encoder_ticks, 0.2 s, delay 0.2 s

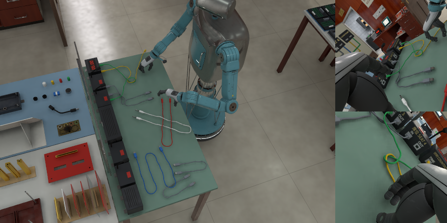R joints 18 20 -40 110 -3 -80 37, 443 -139 24, 0 -10 -99, 100 7 -1, 26, tips 15 26 124, 21 68 126, 4 67 125. L joints 7 36 10 122 73 -77 -32, 422 254 183, 19 -23 -96, -61 73 -29, 96, tips 15 12 123, 21 -106 124, 4 -106 125. Torso joints 348. Base. Camera 859 1300 1795, -21 -50 -84, -94 33 4
2250,2279,1597,3305,2016,1133,2473,26,15,26,124,21,68,126,4,67,125,2127,2452,2165,3436,2877,1171,1686,96,15,12,123,21,-106,124,4,-106,125,348,0,0,2048

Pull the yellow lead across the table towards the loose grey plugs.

2298,2281,1612,3392,2057,1014,2455,26,15,26,124,21,68,125,4,67,125,2126,2452,2165,3436,2877,1172,1685,96,15,12,123,21,-106,124,4,-106,125,349,0,0,2048
